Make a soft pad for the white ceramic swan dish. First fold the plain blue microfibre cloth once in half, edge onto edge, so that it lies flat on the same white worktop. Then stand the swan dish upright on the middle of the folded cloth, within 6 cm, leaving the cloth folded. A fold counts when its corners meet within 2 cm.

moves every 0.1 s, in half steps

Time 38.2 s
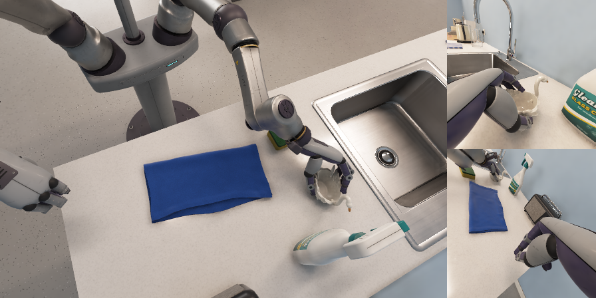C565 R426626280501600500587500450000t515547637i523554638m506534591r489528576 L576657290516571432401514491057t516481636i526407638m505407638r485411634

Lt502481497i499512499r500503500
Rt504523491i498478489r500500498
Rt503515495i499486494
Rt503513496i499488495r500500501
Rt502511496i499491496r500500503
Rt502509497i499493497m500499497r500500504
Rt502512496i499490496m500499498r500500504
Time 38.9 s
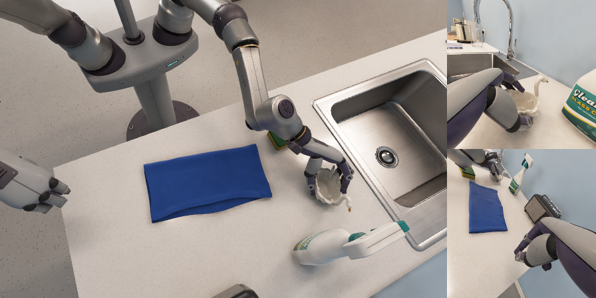C565 R426626280501600500587500450000t516546637i523555638m505535592r489528578 L576657290516571432401514491057t517481636i526408638m506407638r485413634

Rt503523490i498477489m500499496r500500501
Rt503524490m500498495r500500498
Rt503520492i499481491r500500497
Rt503512496i499489495r500500498
Ri499490496r500500501
Rt503520492i498480491r500500501
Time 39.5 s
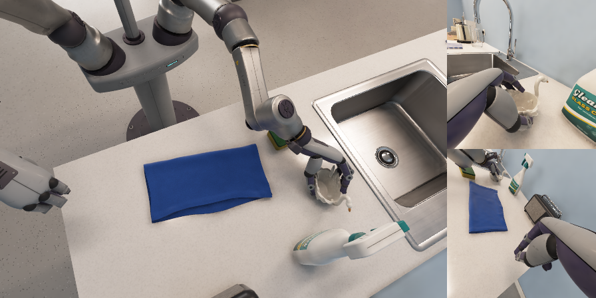C565 R426626280501600500587500450000t515547637i523555638m506534591r489528576 L576657290516571432401514491057t517481636i526408638m505407638r485413634

Rt503523491i498478489m500498495r500500499
Rt502511497i499490496r500500499
Rt502504499i500498499m500499498r500500503
Rt502510497i499492497m500499500r500501505
Rt503515494i499486494m500499499r500501504
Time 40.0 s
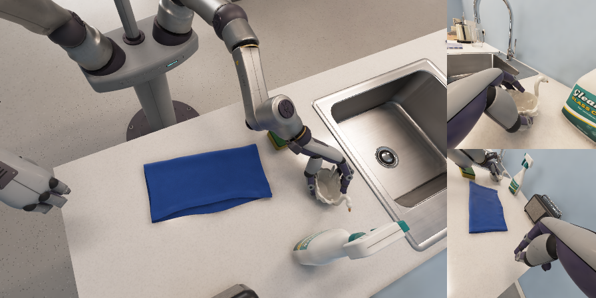C565 R426626280501600500587500450000t516546637i523556638m505535592r489528578 L576657290516571432401514491057t517481636i526408638m505407638r485413634

Rt503518493i499482492m500499497r500501500
Rt501506498i499494498m500499497r500500499
Rt503514495i499487494m500499498
Rm500499497
Rt502511497i499489496
Rt503523490i498478489m500498496r500500499
Rt503522491i498479490m500498495r500499497
Rt502507498i500494498m500498496r500500498
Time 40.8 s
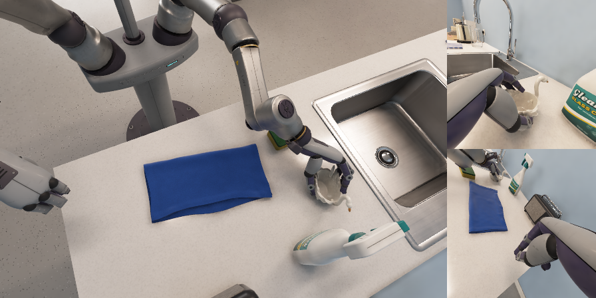C565 R426626280501600500587500450000t515548637i523554638m506535591r489529577 L576657290516571432401514491057t517481636i526408638m506407638r485413634

Rt503512496i499488495m500498497r500499500
Rt503510497i499491496r500500502
Rt502503499i500497499m500499500r500500504
Rt502509497i499492497m500500502r500501505
Rt503518493i499482492m500499499r500500501
Rt502515495i499485494m500499497r500500498
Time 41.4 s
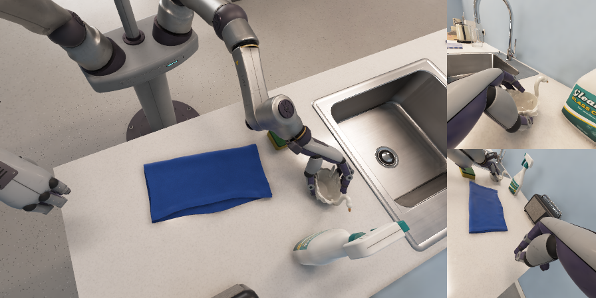C565 R426626280501600500587500450000t515547637i523555638m505535591r489529580 L576657290516571432401514491057t517481636i526408638m505407638r485413634

Rt502510497i499490496
Rr500500499
Rt501502499i500499499m500499501r500501503
Rt502510497i499491497m500500502r500501504
Rt503518493i499482492m500499499r500500501
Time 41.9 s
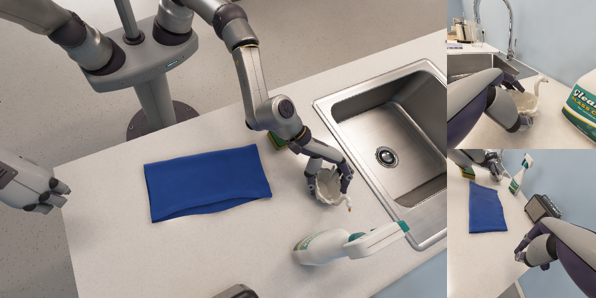C565 R426626280501600500587500450000t516546637i523556638m506534592r489529581 L576657290516571432401514491057t517481636i526408638m505407638r485413634

Rt504527488i498474486m500499495r500499496
Rt502512496i499489495r500499495
Rt503517494i499484493 L499494501
Rt504523490i498477489m500498496r500500498 L497484503
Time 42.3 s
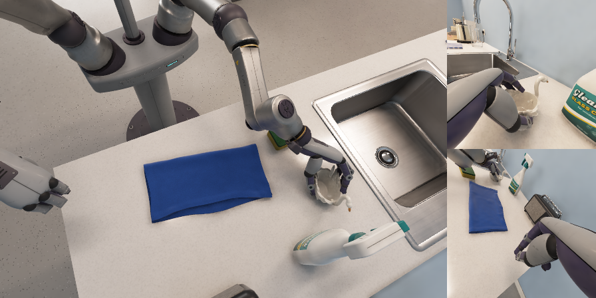C565 R426626280501600500587500450000t515547637i523555638m505535591r489529577 L576656291516571432401514491057t517481636i526408638m505407638r485413634

Rm500499495r500500497 L493468507
Rt502511497i499489496r500500498 L484452515
Rt502501500i500500499m500499499r500500503 L476446521
Rt502500500i500501500m500499503r500501508 L473454521
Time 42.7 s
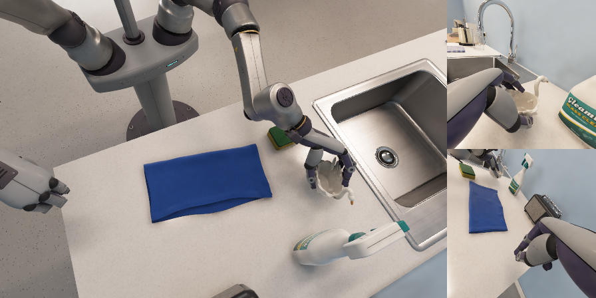C565 R426626280501600500587500450000t515546637i523554638m505535590r489528576 L573647293516571432401514491057t517481636i526408638m505407638r485413634

Ri500501500m500500505r500501509 L477472517500500500500
Rt501504499i500497499m500501505r500502508 L488486508
Rt502513496i499487495m500501503r500501503
Rt503524490i498477489m500499498r500499497 L500500500
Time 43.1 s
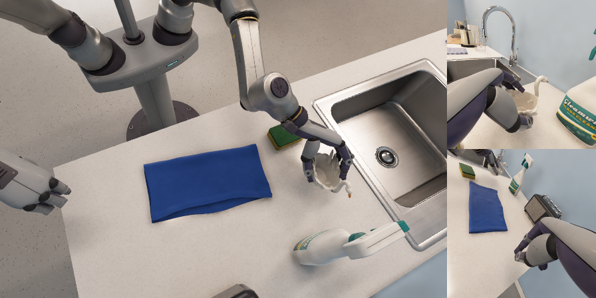C565 R426626280501600500587500450000t516546637i523556638m505535593r489530585 L570643296517571432401514491057t517481636i526408638m505407638r485413634

Rt502514495i499486494m500499496r500499495
Rt501507498i499494498m500499498r500499495
Rt503514495i499487494
Rt503516494i499484493m500499497r500500498
Rt501510496i499490496m500499497
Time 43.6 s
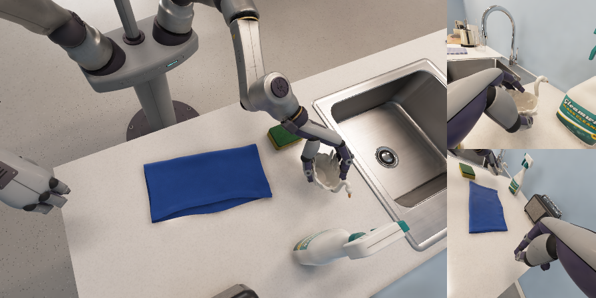C565 R426626280501600500587500450000t515547637i523555638m506535591r489529579 L570643296516571432401514491057t517481636i526408638m506407638r485413634

Rt503518493i499482492m500498497r500500498
Rt503519492i498481491m500498496r500500498
Rt503522491i498478489m500498495r500499497
Rt503520492i498480491r500499497
Rt504521491i498479490r500500497
Rt504518493i499482492m500499495r500500498
Rt503505499i500497499m500499497r500500502
Ri500496499m500499500r500500506
Rt502504499i500498499m500500503r500501507
